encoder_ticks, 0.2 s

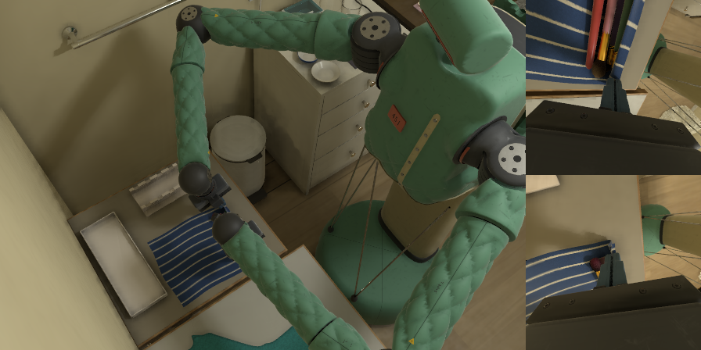R joints 76 54 -92 117 -88 89 -28, 599 -238 851, -31 0 -95, -95 -1 31, 2. L joints 74 24 -90 107 92 -90 -7, 599 -62 850, -32 -1 -95, -95 -1 32, 1. Torso joints 677. Base. Camera 908 455 2224, -29 -44 -85, -84 55 0
2908,2668,999,3379,1041,3066,1729,2,2885,2325,1024,3265,3090,1026,1970,1,677,0,0,2048

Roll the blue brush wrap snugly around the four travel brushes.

2909,2662,1000,3365,1056,3076,1721,3,2884,2324,1028,3248,3104,1020,1954,3,677,0,0,2048
